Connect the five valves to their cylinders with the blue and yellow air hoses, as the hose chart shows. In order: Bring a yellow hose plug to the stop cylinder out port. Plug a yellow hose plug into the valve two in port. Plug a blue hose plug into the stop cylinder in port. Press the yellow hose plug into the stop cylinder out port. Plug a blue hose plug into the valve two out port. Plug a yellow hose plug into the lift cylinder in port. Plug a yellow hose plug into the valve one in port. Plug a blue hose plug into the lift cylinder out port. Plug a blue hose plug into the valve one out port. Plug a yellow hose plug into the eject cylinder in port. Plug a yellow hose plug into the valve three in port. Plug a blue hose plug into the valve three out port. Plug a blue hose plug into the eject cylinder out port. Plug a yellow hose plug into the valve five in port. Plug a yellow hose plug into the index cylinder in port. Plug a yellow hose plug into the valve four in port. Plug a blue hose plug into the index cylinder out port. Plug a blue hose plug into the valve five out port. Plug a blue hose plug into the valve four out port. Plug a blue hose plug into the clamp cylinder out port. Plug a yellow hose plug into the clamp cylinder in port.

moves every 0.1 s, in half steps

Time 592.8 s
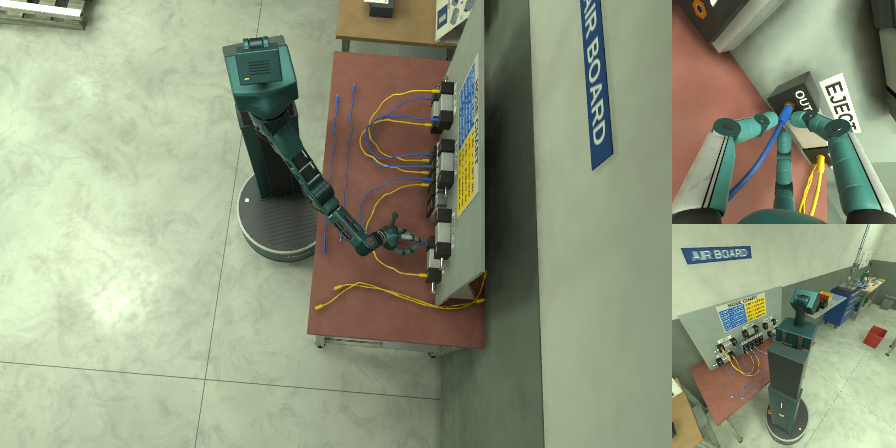C572 R596999392594533493510453412019t500482652i515509653m484509652e499965425

R500500500
Rt500505500i495497500m504498500
hold
Rt500505500
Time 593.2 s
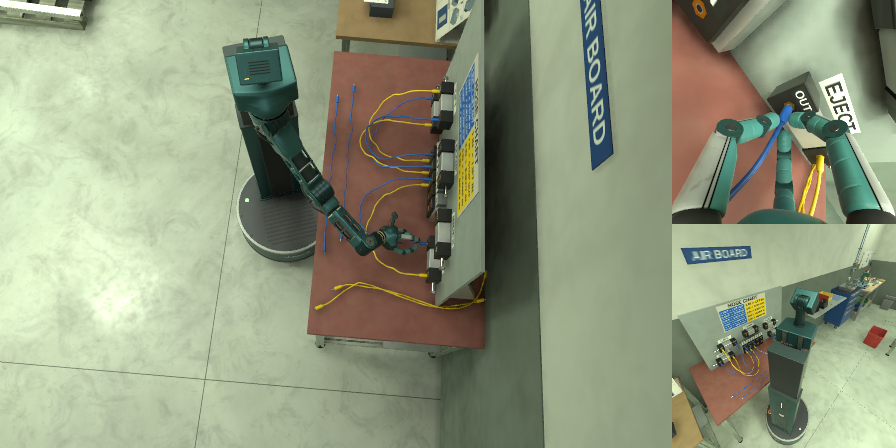C572 R596999392594533493510453412012t500486652i512507653m487508652e499965425

Rt500501500i498499499m501500500
Rt500506498i492495496m507496497
Rt500501500i499500500m501499500
Rt500504498i496498498m504498498
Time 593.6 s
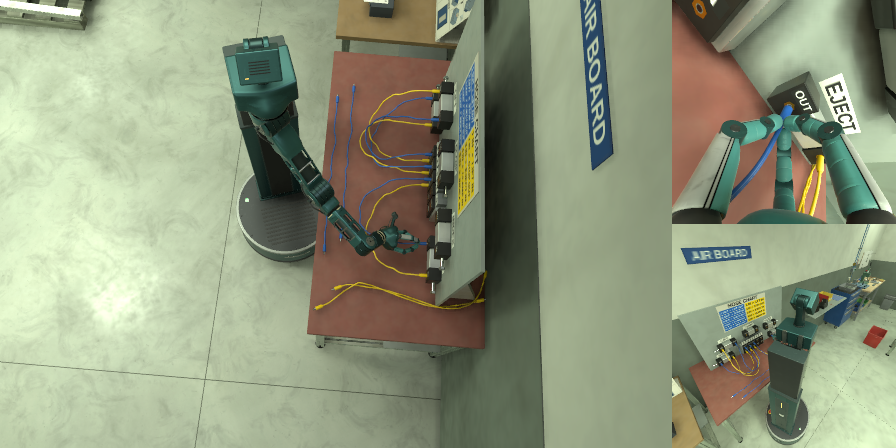C572 R596999392594533493510453412004t500489652i507504651m489506652e499965425

Rt500508496i493496496m509495495
Rt500510495i490494494m512493494
Rt500509496m510494495
Rt500508496i494497497m509495495
